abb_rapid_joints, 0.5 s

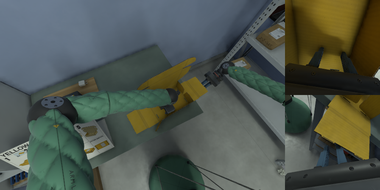R joints 8 48 -27 78 -78 73 -148, 612 -429 765, -5 76 -64, 67 50 54, 20. L joints 74 13 -122 98 66 -59 7, 576 -93 815, 0 0 -100, -100 -2 0, 50. Torso joints 915. Base. Camera 393 127 1655, 37 -14 -92, -43 -90 -3
T_ROB_R: MoveAbsJ [8.2,47.6,-27.0,78.3,-78.0,73.5,-147.6], vmax, fine, tool0;
T_ROB_R: g_MoveTo 20.3;
T_ROB_L: MoveAbsJ [73.9,12.8,-121.7,97.6,66.0,-59.0,7.2], vmax, fine, tool0;
T_ROB_L: g_MoveTo 50.4;
Set_torso [915.3];
Set_base [0.0,0.0,0.0];

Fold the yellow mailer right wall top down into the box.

T_ROB_R: MoveAbsJ [8.0,48.0,-27.2,79.8,-78.5,73.1,-146.9], vmax, fine, tool0;
T_ROB_R: g_MoveTo 25.3;
T_ROB_L: MoveAbsJ [73.5,12.6,-121.9,97.1,65.8,-58.8,7.1], vmax, fine, tool0;
